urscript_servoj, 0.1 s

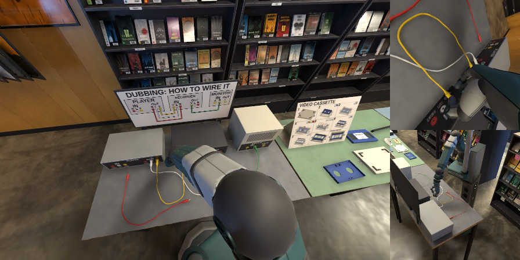R joints -91 33 107 14 -72, 81 551 77, 57 18 -80, -77 47 -44, 14, tips 17 27 106, 17 67 108, 6 43 74. Torso joints 665. Base. Head 57 51. Camera -19 237 750, 34 52 -78, 84 -54 0
servoj([-1.5824, 0.5839, 1.8716, 0.2415, -1.2593])
rq_move(219)
set_thumb([0.017, 0.027, 0.106])
set_index([0.017, 0.067, 0.108])
set_middle([0.006, 0.043, 0.074])
set_torso([0.665])
set_base([0.000, 0.000, 0.0000])
set_head([0.9985, 0.8987])

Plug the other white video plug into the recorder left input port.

servoj([-1.5802, 0.5808, 1.8683, 0.2550, -1.2240])
set_thumb([0.017, 0.026, 0.107])
set_middle([0.006, 0.043, 0.075])
set_base([0.000, 0.000, -0.0001])
